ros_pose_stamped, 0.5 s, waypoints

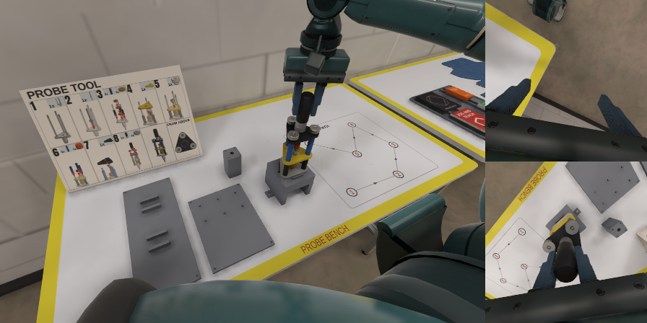R 430 -345 1081, 0 0 -100, 51 86 0, 28. L 278 360 967, 0 0 -100, -29 96 0, 110. Base. Head -26 46. Camera 102 -35 1356, 63 -30 -72, -43 -90 0
right_pose: {position: {x: 0.4304, y: -0.3454, z: 1.0809}, orientation: {x: 0.262, y: 0.965, z: 0.000, w: 0.002}}
right_gripper: {position: 0.0283}
left_pose: {position: {x: 0.2780, y: 0.3602, z: 0.9675}, orientation: {x: 0.147, y: -0.989, z: 0.002, w: 0.000}}
left_gripper: {position: 0.1100}
base: {forward: 0.0000, left: 0.0000, turn_left: 0.000}
head: {pan: -0.450, tilt: 0.798}

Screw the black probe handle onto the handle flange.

right_pose: {position: {x: 0.4304, y: -0.3448, z: 1.0819}, orientation: {x: 0.436, y: 0.900, z: 0.002, w: 0.001}}
right_gripper: {position: 0.0014}
left_pose: {position: {x: 0.2779, y: 0.3605, z: 0.9673}, orientation: {x: 0.147, y: -0.989, z: 0.003, w: 0.000}}
